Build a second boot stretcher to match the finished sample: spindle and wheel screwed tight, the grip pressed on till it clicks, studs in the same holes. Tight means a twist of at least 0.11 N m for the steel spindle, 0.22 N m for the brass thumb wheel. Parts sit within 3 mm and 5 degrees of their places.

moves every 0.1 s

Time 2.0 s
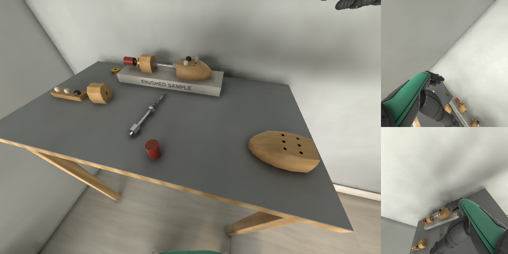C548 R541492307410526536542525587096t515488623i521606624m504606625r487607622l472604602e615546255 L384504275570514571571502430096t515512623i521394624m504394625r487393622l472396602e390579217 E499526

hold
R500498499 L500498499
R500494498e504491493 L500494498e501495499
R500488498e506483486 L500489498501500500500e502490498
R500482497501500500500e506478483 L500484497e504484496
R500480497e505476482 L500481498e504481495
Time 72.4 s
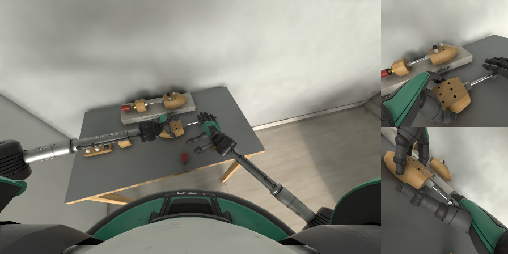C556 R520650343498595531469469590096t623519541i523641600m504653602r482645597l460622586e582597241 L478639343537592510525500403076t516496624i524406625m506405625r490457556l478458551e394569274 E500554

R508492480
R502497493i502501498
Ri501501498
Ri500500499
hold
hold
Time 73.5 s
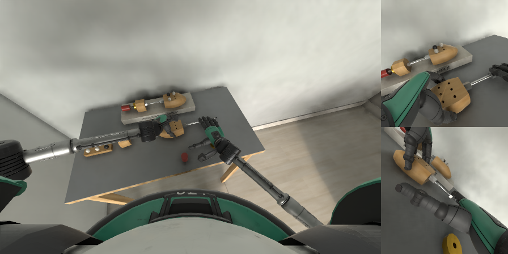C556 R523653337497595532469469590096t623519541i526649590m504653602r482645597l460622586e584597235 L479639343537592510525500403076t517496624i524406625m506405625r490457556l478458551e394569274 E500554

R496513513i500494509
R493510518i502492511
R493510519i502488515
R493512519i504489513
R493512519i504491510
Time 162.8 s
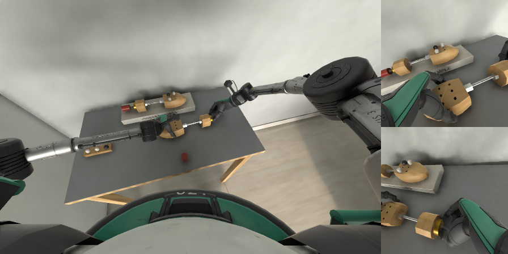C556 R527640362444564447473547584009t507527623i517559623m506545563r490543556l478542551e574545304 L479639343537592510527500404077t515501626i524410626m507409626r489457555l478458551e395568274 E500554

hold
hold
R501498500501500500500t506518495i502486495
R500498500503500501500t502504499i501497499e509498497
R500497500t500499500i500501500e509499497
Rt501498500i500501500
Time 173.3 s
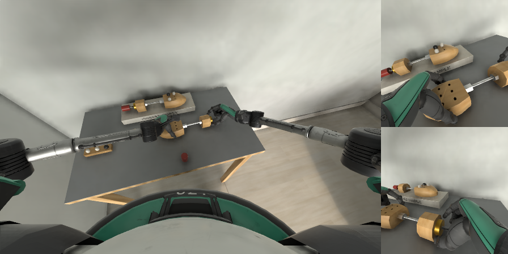C556 R527639361428569498471473592032t515511625i515572625m507544574r490540566l479539559e599566280 L479639343536593511527500404077t515501626i524410626m507409625r489457555l478458551e395569274 E500554

Ri500495500
Ri500495500 Lt506458498
Ri500495500
Ri500495500
Ri500494500
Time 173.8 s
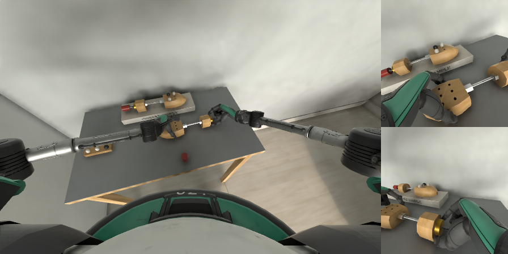C556 R527639361428569498471473592028t515511625i515564626m507544574r490540566l479539559e599566280 L479639343536593511527500404077t515501626i524410626m507409625r489457555l478458551e395569274 E500554

Ri500494500
Ri501494500
Rt500507499i501494498
Rt501519498i503485494m500500497r500500498l500500498
Rt502530494i505474488r500500497
Rt503533492i506469485m500500497l501500497
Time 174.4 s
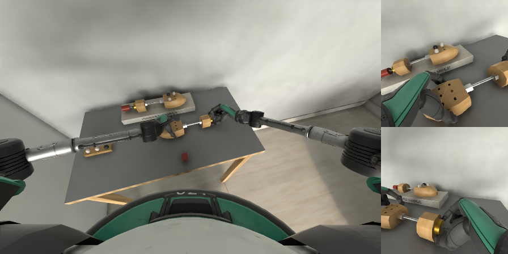C556 R527639361428569498471473592024t515514624i515562626m507544572r490540564l479539558e599566280 L479639343536593510527500404077t515501626i524410626m507409625r489457555l478458551e395569274 E500554

Rt503534492i507467485m500500497r500500497
Ri507467484m500500497r500500497l501501497
Ri507466484m500500497
Rm500500497r500500497l500500498
Rm500500497l500500498
Rm500500497r500501497l500500498
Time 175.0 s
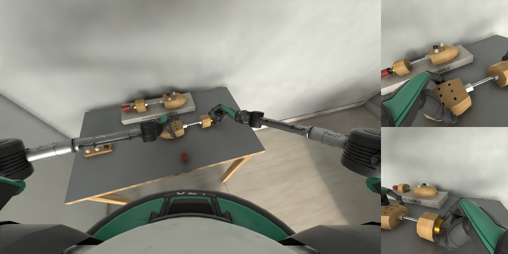C556 R527639361428569499472472592023t514514624i515562626m507544566r491540559l479540553e599566280 L479639343536593511527500404077t515501626i524410626m507409625r489457556l478458551e395569274 E500554

hold
Rm500500497l500501499
Rr499501499l500501499
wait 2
R499500501494499498500m500501499r500501499l500501499
R499500501489499496500
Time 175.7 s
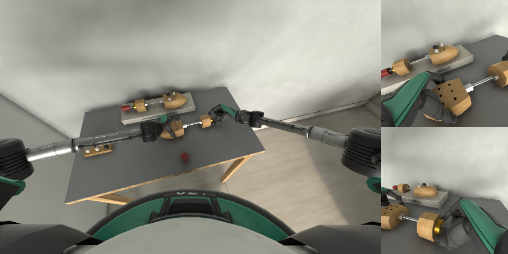C556 R527639361428570497471475592023t514514624i515562626m507544563r490542557l478541551e599565281 L479639343536593511527500404077t515501626i524410626m507409625r489457556l478458551e395569274 E500554

R499500502486499495500
R499500502485499495500i506469485r500501499
R499499501485499494500
R500499501485499494500t506530493i505473488
R500499501485499495500t507533491i506470485
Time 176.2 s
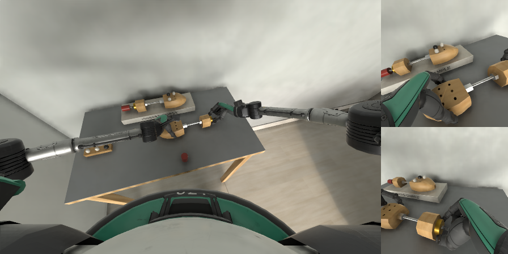C556 R527639362433572482471497596022t512515624i516559625m507545562r490543556l478542551e596554290 L479639343536593510527500404077t516502626i524410626m507409625r489457556l478458551e395569274 E500554

R500499502486499495500
R500498501490499496500t509533491i505471486
Rt512533491
R499498500t508530491i505473487
hold
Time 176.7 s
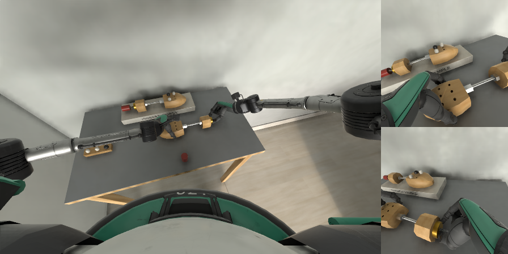C556 R527640362437572470471514595013t509521623i517553624m507545562r490543556l478542551e591549295 L479639342537593510527500404077t514502626i524411626m507409625r489457556l478458551e395568274 E500554

hold
hold
R499499500494499498500
R499500501487499496500
R499499503484500495500 Lt509457498i498521499m498519498
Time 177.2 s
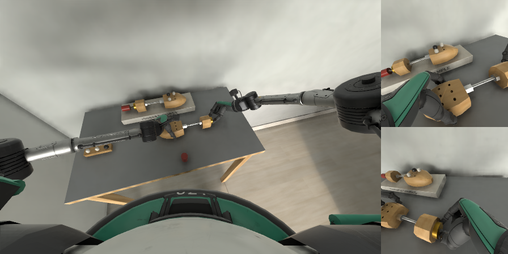C556 R527640362439570462471525593012t507521624i517552624m507545562r490543556l478542551e588547298 L479639343537593510527500404077t514502626i524411626m507409625r489457556l478458551e395568274 E500554

R500499502484500494500
R501499502484499494500t511531491
R501499502484499495500
R501499501489499496500
Ri505473485
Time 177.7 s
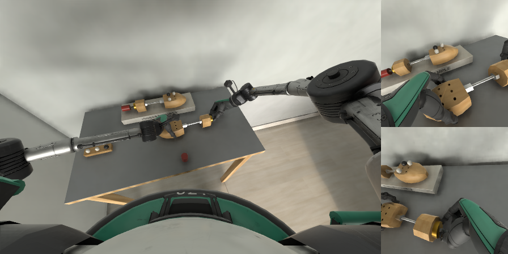C556 R527640362444564448475546585009t507524623i517552624m507545562r490543556l478542551e576546303 L479639343537592510526500404077t515502626i524411626m506409626r489457556l478458551e395568274 E500554

hold
hold
R501498500501499501500t506514497i502486494
R501498499503499501500t499500500i499500500
Rt500499500i500501500
Rt500498500i500500499
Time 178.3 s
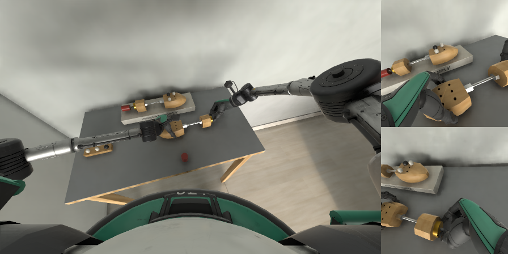C556 R527640362444566449474544586012t506524623i516558626m507545562r490543556l478542551e577545303 L479639343537592510527500404077t516502626i524411626m506409626r489457556l478458551e395568274 E500554

R500499501500500501500t501497500i501497498
Rt501496500i501498499
Rt504492500i500511499m500499504r500498504l500499503
R500500499t508487501i500520499
R500500499502500501500t510483501i499525499m499499508r500498507l501498506
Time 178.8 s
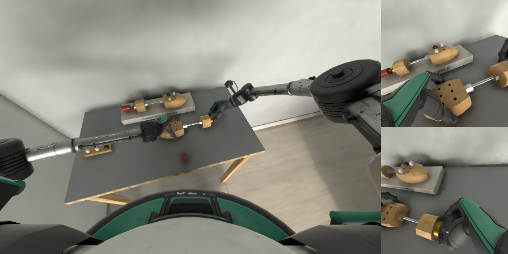C556 R527639362444565449473544586020t508518623i516563625m507544564r490542558l478541552e578545303 L479639343536593511527501404077t515502626i524411626m506409626r489457556l478458551e395569274 E500554

R500500498510500504500t509486501i499515501m499499507l500499503
R500500497519500506500t505493501i499505501m499500506r500500504
R500499497523500508500t500503501m500500504r500500502l500500502
R500499497524500509500t498507500r500500502
R500500497524500509500t498508500r500500502
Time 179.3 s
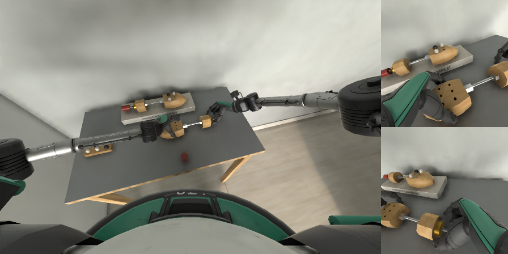C556 R527639361437572470470513594040t516507625i515581625m506543574r490540564l478540557e591549295 L479639343536593511527501404077t516502626i524411626m506409626r489457556l478458551e395569274 E500554

R500500497524500509500l501500502
R500500498525501509500t500503500
R501500498523501508500
R502501499514501505500t500502500
hold
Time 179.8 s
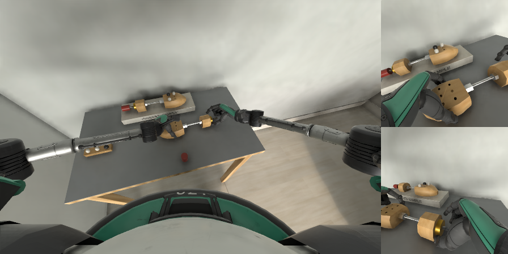C556 R527639361429570497470474592035t515511624i515581625m506543574r490541566l479540559e599566280 L479639343536593511527501404077t516502626i524411626m506409626r489457556l478458551e395569275 E500554

Lt505457498i497521499
hold
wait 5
Rt500503500i500497500 Lt504457498m500518497
Rt500504500i500495500
Rt500504500i500495500
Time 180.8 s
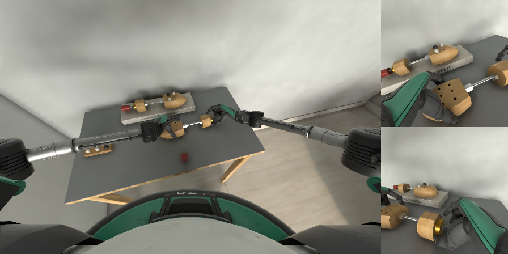C556 R527639361428569498471473592033t515513625i515579626m506543574r490541566l479540559e599566280 L479639343536593511527501404077t516502626i523411626m506409626r489457556l478458551e395569274 E500554

R499500501t500499500i500495500
Ri500495500
Ri500495500
Rt501500500i500494500
Ri500494500
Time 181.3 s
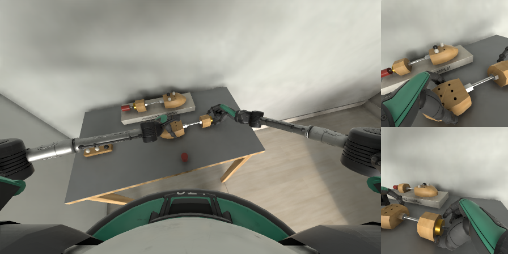C556 R527639361428569498471473592030t514512625i515571626m506543574r490541566l479540559e599566280 L479639343536593511527501404077t516502626i523411626m506409626r489457556l478458551e395569274 E500554

Ri500494500 Lt503457498i498521499
Ri500494500
Ri500494500
Ri500494500
Ri501494500
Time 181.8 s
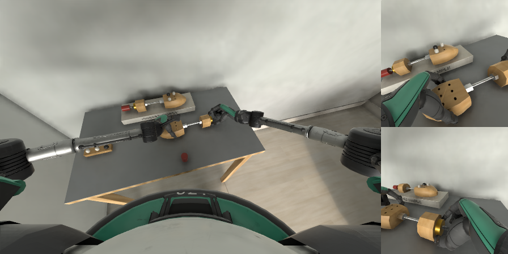C556 R527639361428569498471473592026t515512625i515563626m506543574r490541566l479540559e599566280 L479639343536593511527501404077t516502626i524411626m506409626r489457556l478458551e395569274 E500554

Rt500504500i500497499
Rt501515498i502487495m500500498r500500499l500500499
Rt502525496i504478491m500500497r500500497l500500497
Rt502532493i505472487
Rt501523496i503479492m500500497r500500497
Rt501518497i502481493m500500497r500500497l501501498 Lt502457498
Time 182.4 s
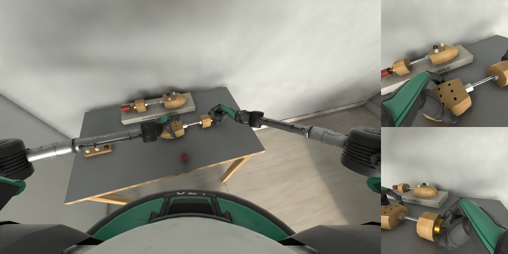C556 R527639361428569498471473592023t515515624i516563626m506544571r490540563l479540556e599566280 L479639343536593511527500404077t516502626i524411626m506409626r489457556l478458551e395569274 E500554

Rt502521496i503478491m500500497l501501498
Rt503515498i503484495m500500497r500500497l500501498
Rt502515498m500500497r500500497l500500498
Rm500500497l500500498
Rm500500497r500501497l500501498
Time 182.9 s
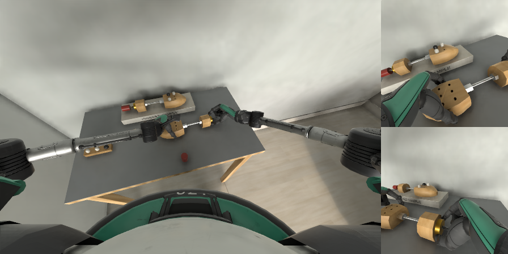C556 R527639361428569498471472592024t515514624i516563626m506544566r490540558l479541553e599566280 L479639343536593511528500404077t515502626i524411626m506409626r489457556l478458551e395569274 E500554

R499500500499500499500
R499500501494500498500m500501498l500501498
R499500501489499496500m500501498r499501499
R499500502486499495500
R499500502485499495500t503517498i502482494r499502499
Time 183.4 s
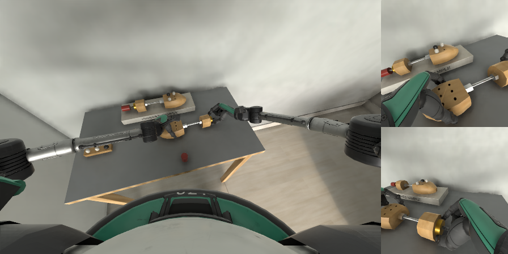C556 R527640361431572488471488595025t513514624i516563626m506545563r490542556l478542551e598561285 L479639343536593511528500404077t515502626i524411626m506409626r489457556l478458551e395569274 E500554

R500500502485500495500t504520497i503479492
R500499502485500494500t505523496i504476490
R501498502486499494500t505525495i505473489
R501498503487499495500t506528494i506471487
R501498502491499497500t506531492i506468485
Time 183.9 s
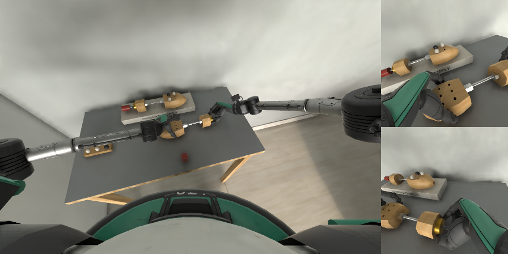C556 R527640362436572472471512595023t513516624i515563626m507545563r490543556l478542551e592551294 L479639343537592510527500404077t516502626i524411626m506409626r489457556l478458551e395569274 E500554

hold
Rt507531492
Rt507530492
Lt500457498i499521499
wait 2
R501499500493499497500
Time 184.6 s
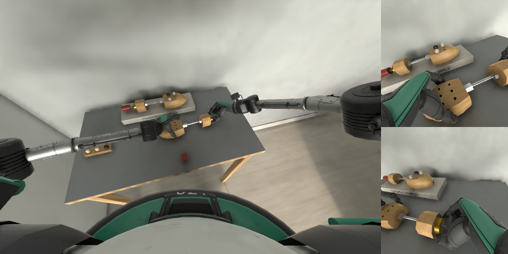C556 R527640362437572471471514595022t513517624i516563626m507545563r490543556l478542551e591549295 L479639343537592510528499404077t516502626i524411626m506409626r489457556l478458551e395568274 E500554

R501499501486499495500t507530492
R501499503483499495500
R501499503483499495500
R501499502483498494500t508530492
R501498502484498494500
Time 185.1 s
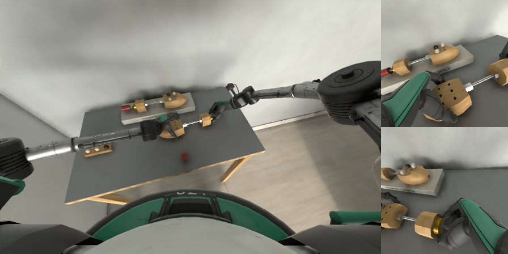C556 R527640362442567453474540588023t513516624i516564627m507545563r490543556l478542551e581545301 L479638343537592510528499404077t517502626i524410626m506409626r489457556l478458551e395568274 E500554

R501499501488498496500
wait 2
Rt509530492 Lt498457497
hold
Ri505466484
hold
R501498499t507521496i503477491
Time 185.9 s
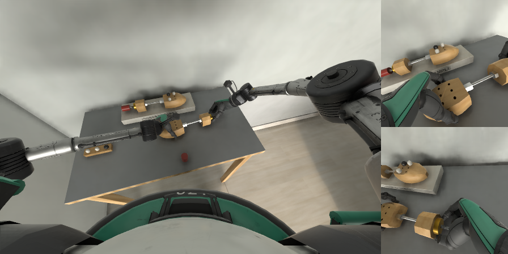C556 R527640362444565449475545585024t513516624i516565627m507545563r490543556l478542551e576546303 L479639343537592510528499404077t517502626i524410626m506409626r489457556l478458551e395568274 E500554

R501498499500499500500t501505500i500494499 Lt497457497
R501498499502499501500t500499500i500501500
Rt500498500
Rt500497500i500503500
Rt500497500i500503500
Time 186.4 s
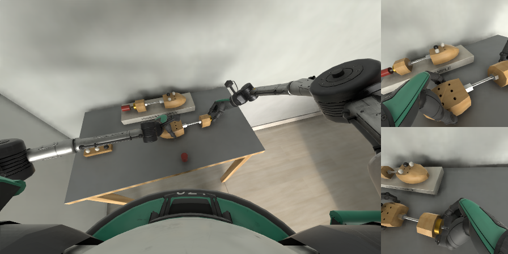C556 R527639362443565450474543586027t513514625i516567627m507545563r490543556l478542551e577545303 L479639343536593511528501404077t515501626i524410626m506409625r489457556l478458551e395569274 E500554

Rt501495499i500508499m500499503r500499502l500499501
Rt502493500i500514499m500499507r501496503l501497503
Rm500498507r500499505l500499504
R500501499t501499500i499508499m500499507r500499504l500499503
R500501499t501503500i499502500m500500505r500501505l500499506
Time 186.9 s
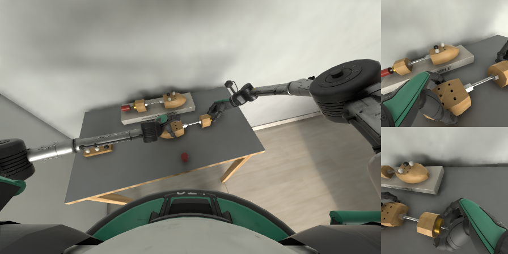C556 R527639362444565449473544586039t515508624i516581625m507543571r490541561l478540555e577545303 L479639343536593512528501404077t515501626i524410626m506409625r489457556l478458551e395569274 E500554

Rt500505500i499500500r500499505
Rt500504500i499500500m500501502l501500504
Rr500500502
Rr500500501
R503490501
R507476502502499500500
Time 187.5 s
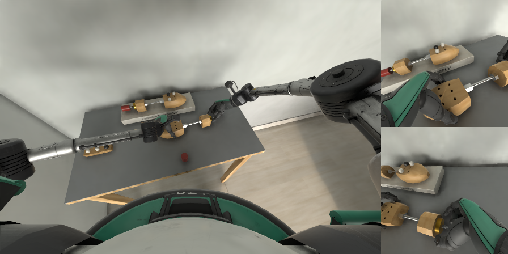C556 R527638362444565449473544586035t515512624i515581625m506544574r490540566l479539560e578544303 L479639343536593511528501404077t515501626i524410626m506409625r489457556l478458551e396569274 E500554

R509466500509495504500
R506465493517490507500
R500473483523487509500
R494484474525486509500
R490494469525485509500 Lt500457498
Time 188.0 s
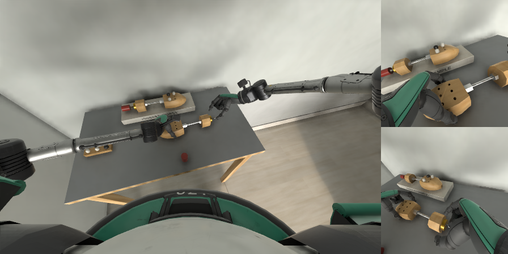C556 R529624356444573462455513589035t515512624i515581625m506544574r490540566l479539560e596536295 L479639343536593512528501404077t515501626i524410626m506409625r489457556l478458551e395569274 E500554

R489498470525485508500
R489499472525485507500
R489499473524484506500
R489499474524483505500
R488498475525483504500
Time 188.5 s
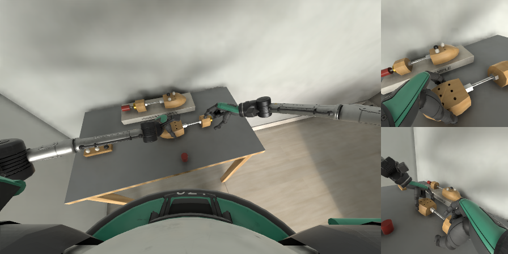C556 R523624342445581481433471568035t515512624i515581625m506544574r490540566l479539560e608546282 L479639343536593511528501404077t515501626i524410626m506409625r489457556l478458551e395569274 E500554

R488498475525484503500
R488498476524483503500
R488498476524483501500
R487497477524483500500
R486497477524483499500
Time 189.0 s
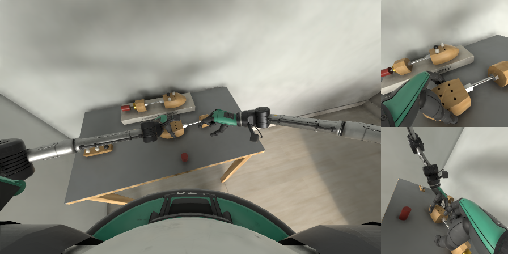C556 R518623332446584499420449531035t515512624i515581625m506544574r490540566l479539560e611552275 L479639343536593511528501404077t515501626i524410626m506409625r489457556l478458551e395569274 E500554

R486498476524482498500 Lt501457498
R486497476524482497500
R486497477524483496500
R485496477524483495500
R485496476523483494500
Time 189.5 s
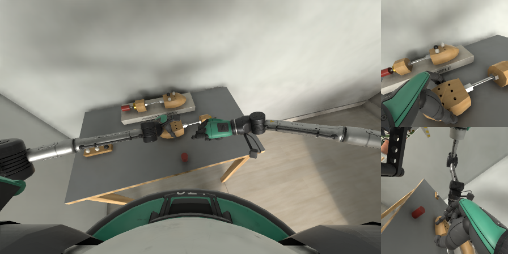C556 R510621319449583522415453477035t515512624i515581625m506544574r490540566l479539560e613552273 L479639343536593511528501404077t515501626i524410626m506409625r489457556l478458551e395569274 E500554

R483496476523483493500
R481496476523484492500
R477495476523484491500
R474495477523484490500
R478503482519486491500
